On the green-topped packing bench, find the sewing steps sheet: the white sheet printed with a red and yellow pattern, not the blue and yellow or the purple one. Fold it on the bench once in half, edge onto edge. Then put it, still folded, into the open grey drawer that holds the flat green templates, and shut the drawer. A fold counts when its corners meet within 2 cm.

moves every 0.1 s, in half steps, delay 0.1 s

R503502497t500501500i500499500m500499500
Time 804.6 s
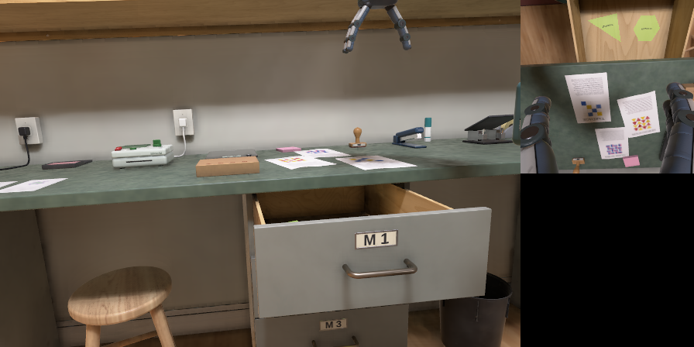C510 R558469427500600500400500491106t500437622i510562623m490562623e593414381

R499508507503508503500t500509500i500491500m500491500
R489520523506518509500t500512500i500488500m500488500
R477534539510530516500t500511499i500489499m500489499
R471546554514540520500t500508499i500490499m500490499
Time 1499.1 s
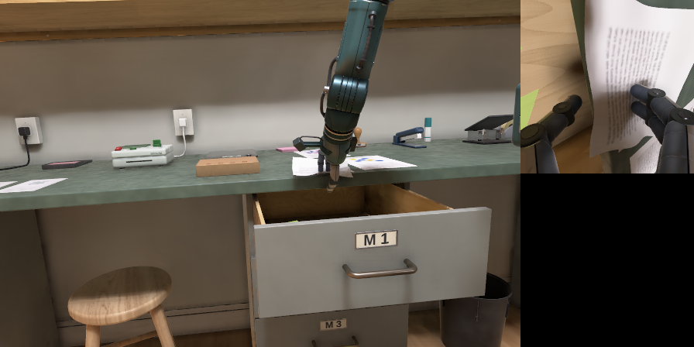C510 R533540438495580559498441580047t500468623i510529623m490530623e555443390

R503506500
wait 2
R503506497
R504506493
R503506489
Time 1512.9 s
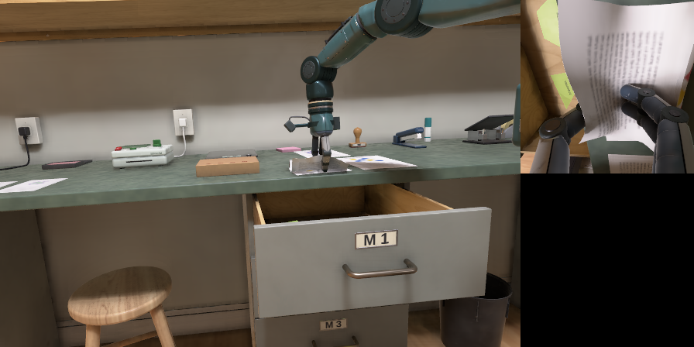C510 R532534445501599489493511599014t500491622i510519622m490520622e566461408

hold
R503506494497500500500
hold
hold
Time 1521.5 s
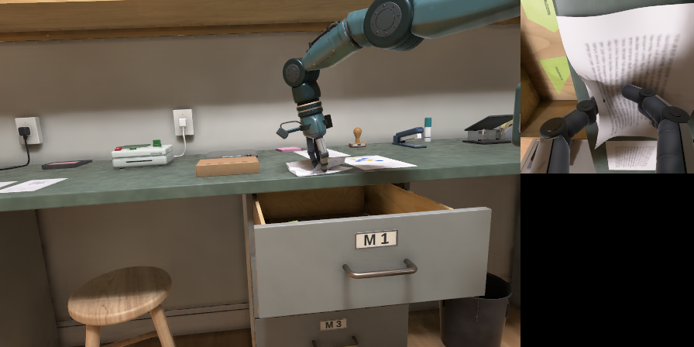C510 R532534445520598499489503599023t500491622i510520623m490537623e559466404

Ri500503501
Ri500504502
Rm500492500
Rm500485500
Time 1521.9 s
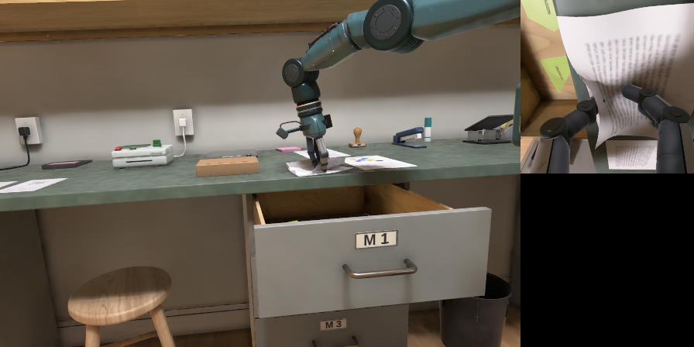C510 R532534445520598499489503599023t500491622i510520623m490537623e559467404

R506506497i500505502
hold
hold
hold
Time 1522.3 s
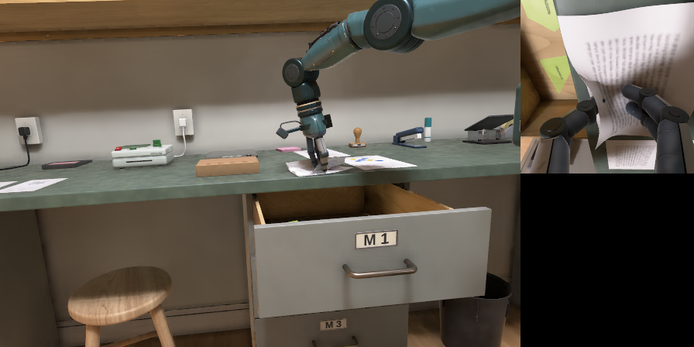C510 R532534445520598499488503599016t500491622i510520623m490524623e559467404

Ri500506502
hold
hold
Ri500507502
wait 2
R506506497496500507500i500508502
R508506497493500516500
R508506497493500518500
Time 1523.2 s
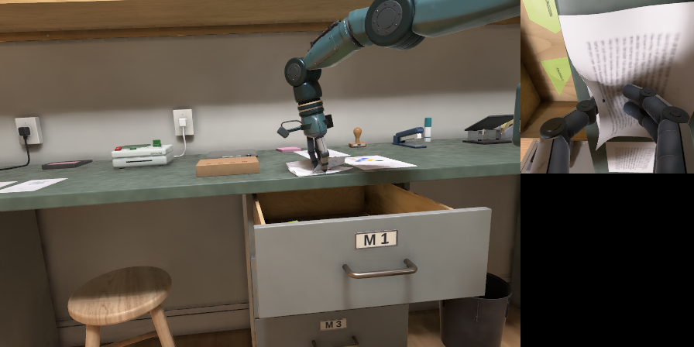C510 R532534445516599498488504599016t500491622i510521623m490522623e560465404

R507506499493498518500i500504501
R504506499493498516500i500501500
R504506499494500511500i500499500
hold
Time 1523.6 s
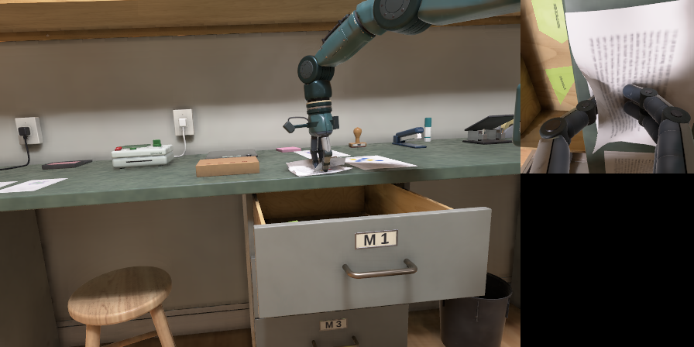C510 R533534445504600493487507599016t500491622i510521623m490522623e564458407

hold
hold
R503506494508500503500
R503508494516500504500
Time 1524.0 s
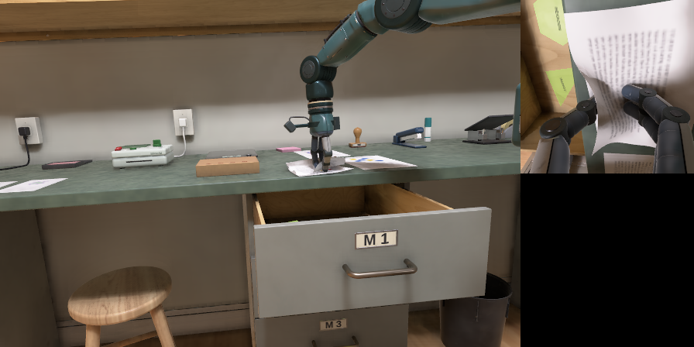C510 R533535445503600494487506599015t500491622i510520623m490522623e565458407

R503506494514500503500
R503506494510500501500
R503506497506498503500
hold
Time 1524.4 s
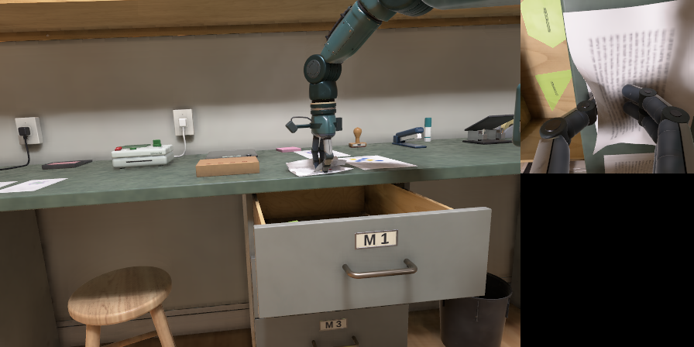C510 R533535444500600504486496599015t500492621i510521623m490522623e565451405

hold
Ri500496500m500496500
hold
hold
hold
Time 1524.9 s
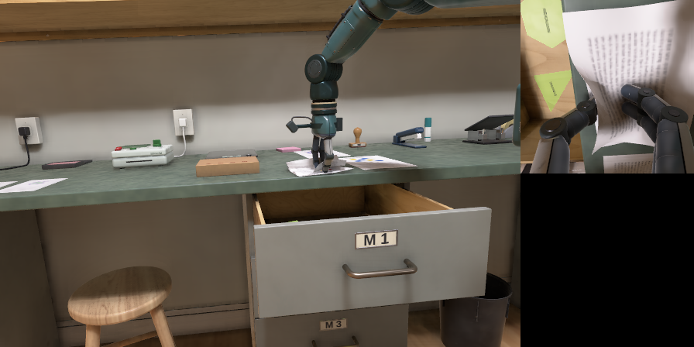C510 R533535444500600504486496599012t500492621i510518623m490519623e566450405

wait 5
Ri500507500m500508501
hold
Rm500507500
hold
